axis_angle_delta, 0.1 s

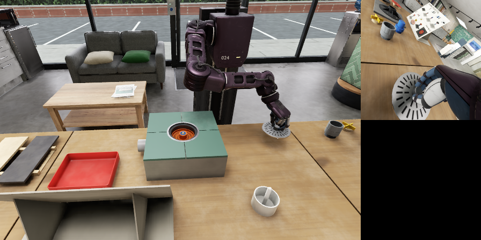R 416 131 84, 0 0 -100, 76 65 0, 14, tips 13 26 104, 20 52 105, 5 53 105, -9 36 46, -18 35 42. Base. Camera 1027 -313 567, -82 6 -57, 8 100 -1

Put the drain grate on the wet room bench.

position: 0.0 0.9 -2.2; rotation: -0.38 -0.58 0.72 0.7; gripper: 0.0; thumb: 0.2 2.1 -0.8; index: -0.2 -1.1 -0.4; middle: 0.0 -1.1 -0.5; ring: 0.0 -0.1 0.0; little: 0.0 0.0 0.0
base: 0.0 0.0 0.0
